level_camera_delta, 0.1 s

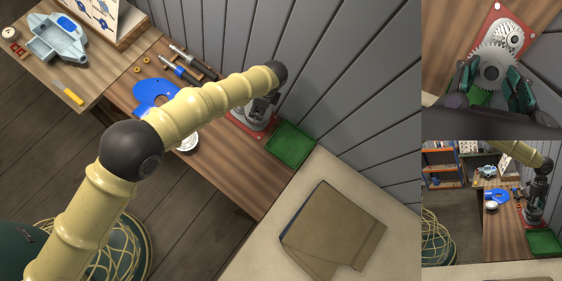R 183 922 419, 0 100 0, 40 0 92, 57. Camera 1030, 0 95 30, 100 0 0

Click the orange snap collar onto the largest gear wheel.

R499497500
